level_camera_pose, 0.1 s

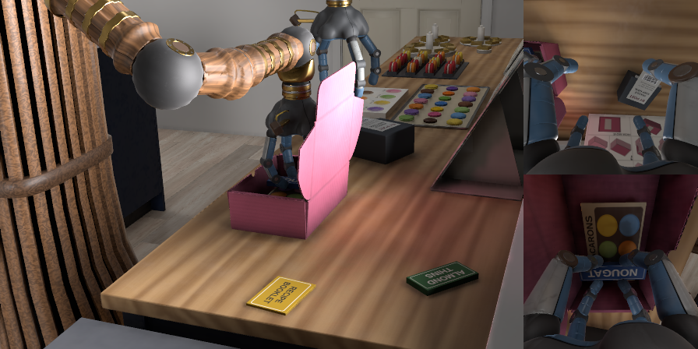R 53 554 1498, 0 100 0, -35 -1 94, 48, tips 0 -33 179, 35 0 178, -1 35 178, -37 1 178. L 166 406 1736, 0 100 0, -37 0 93, 152, tips 0 86 179, 87 0 178, 0 -86 179, -86 0 179. Base. Camera 1411, -2 34 94, 100 5 0
R513639624500600500465499594048t500500500i500500500m500500500r500500500 L541601684500600500463500593152t500500500i500500500m500500500r500500500 B500500500

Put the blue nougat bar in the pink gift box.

R513640625500600500465499594033t499508497i493507497m507490496r511493496 Lm499499500
